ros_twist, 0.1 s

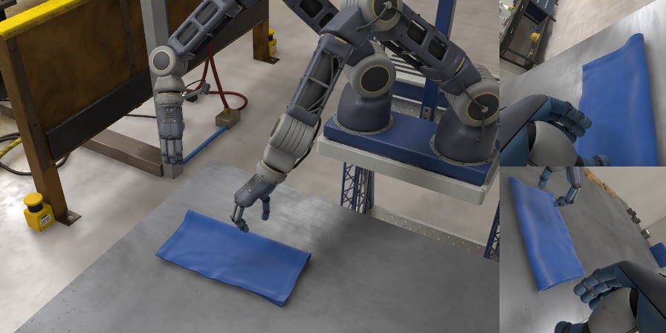R 636 -424 944, -1 1 -100, 84 54 -1, 35, tips 13 15 104, 17 63 106, 4 64 105, -11 64 102. L 701 -173 901, -4 12 -99, -75 65 11, 35, tips 12 -16 104, 18 -63 105, 4 -63 105, -10 -64 102. Camera 1534 368 1779, -67 -44 -60, -53 85 -2

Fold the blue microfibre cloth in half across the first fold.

right_twist: {linear: {x: -0.095, y: -0.050, z: 0.026}, angular: {x: 0.08, y: -0.08, z: 0.45}}
right_gripper: {position: 0.036}
right_thumb: {thumb_x: 0.000, thumb_y: 0.000, thumb_z: 0.000}
right_index: {index_x: 0.000, index_y: 0.000, index_z: 0.000}
right_middle: {middle_x: 0.000, middle_y: 0.000, middle_z: 0.000}
right_ring: {ring_x: 0.000, ring_y: 0.000, ring_z: 0.000}
left_twist: {linear: {x: 0.054, y: -0.225, z: -0.045}, angular: {x: 0.12, y: -0.03, z: -0.99}}
left_gripper: {position: 0.035}
left_thumb: {thumb_x: 0.000, thumb_y: 0.000, thumb_z: 0.000}
left_index: {index_x: 0.000, index_y: 0.000, index_z: 0.000}
left_middle: {middle_x: 0.000, middle_y: 0.000, middle_z: 0.000}
left_ring: {ring_x: 0.000, ring_y: 0.000, ring_z: 0.000}
